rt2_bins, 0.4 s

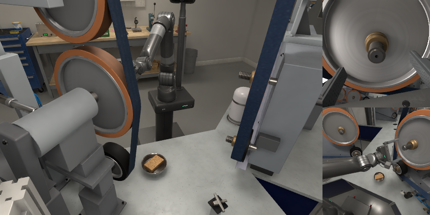R 581 -405 571, 74 -67 1, -37 -41 -84, 110. Camera 1357 -453 938, -80 25 -55, 29 96 1

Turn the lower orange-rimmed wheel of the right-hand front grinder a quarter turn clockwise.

0 94 160 128 128 128 128 1
